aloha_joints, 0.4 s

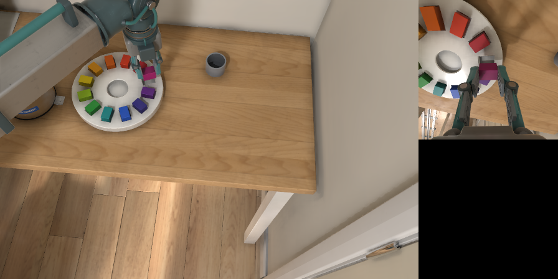R joints 37 90 176 180 0 -90 -60, 703 -492 68, 0 0 -100, 39 -92 0, 29. Torso joints 605. Base. Camera 185 -641 801, 43 -1 -90, 7 -100 4
[0.646, 1.571, 0.176, 0.180, 0.001, -1.567, -1.042, 0.30, 0.605, 0.000, 0.000, 0.000]

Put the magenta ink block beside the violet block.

[0.640, 1.568, 0.176, 0.179, 0.001, -1.563, -1.045, 0.21, 0.605, 0.000, 0.000, 0.000]
